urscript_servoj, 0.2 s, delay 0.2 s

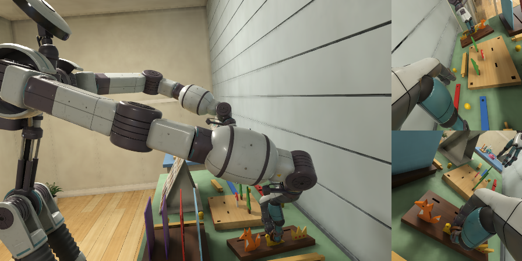R joints 83 30 -88 34 124 -79 -109, 802 -319 811, 0 0 -100, -22 97 0, 2, tips 21 45 153, 29 66 154, 6 68 154. L joints 108 44 -121 75 137 -38 -61, 797 256 935, 0 0 -100, -43 90 0, 119, tips 21 14 152, 30 -130 154, 6 -130 154. Torso joints 534. Base. Camera 555 -1224 1252, 4 99 -11, 100 -5 -9
servoj([1.4472, 0.5297, -1.5367, 0.6019, 2.1656, -1.3706, -1.9049]) # right
rq_move(251) # right
set_thumb([0.021, 0.045, 0.153]) # right
set_index([0.029, 0.066, 0.154]) # right
set_middle([0.006, 0.068, 0.154]) # right
servoj([1.8784, 0.7683, -2.1031, 1.3022, 2.3845, -0.6667, -1.0637]) # left
rq_move(0) # left
set_thumb([0.021, 0.014, 0.152]) # left
set_index([0.030, -0.130, 0.154]) # left
set_middle([0.006, -0.130, 0.154]) # left
set_torso([0.534])
set_base([0.000, 0.000, 0.0000])

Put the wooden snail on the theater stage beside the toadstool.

servoj([1.4619, 0.5540, -1.5315, 0.6453, 2.1574, -1.3746, -1.8784]) # right
rq_move(254) # right
set_thumb([0.022, 0.055, 0.150]) # right
set_index([0.029, 0.058, 0.152]) # right
set_middle([0.007, 0.065, 0.153]) # right
servoj([1.8788, 0.7688, -2.1037, 1.3036, 2.3840, -0.6659, -1.0630]) # left
set_thumb([0.021, 0.013, 0.152]) # left
